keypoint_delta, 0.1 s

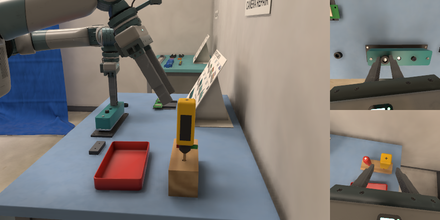R 4 162 651, 50 87 -5, -10 0 -100, 74. L -213 317 1149, 0 100 0, 4 0 -100, 29. Camera 402, 0 30 96, 100 0 0

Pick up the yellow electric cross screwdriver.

R500501500 L500501500509501534487500468
